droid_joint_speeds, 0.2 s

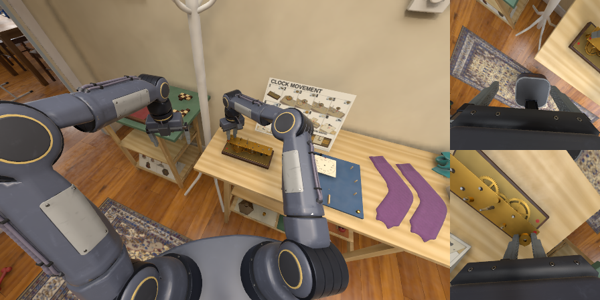R joints -1 69 23 48 -43 75 -172, 649 -110 87, -1 0 -100, -31 95 0, 25. L joints -16 29 -1 85 -20 72 23, 496 142 250, 0 0 -100, 0 -100 0, 110. Torso joints 505. Base. Camera 50 -9 736, 62 -7 -78, -11 -99 0

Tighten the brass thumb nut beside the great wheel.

[0.00, 0.00, 0.00, 0.00, 0.00, 0.00, 0.00, 1.00, 0.00, 0.00, 0.00, 0.00, 0.00, 0.00, 0.00, 0.00, 0.000, 0.000, 0.000, 0.00]
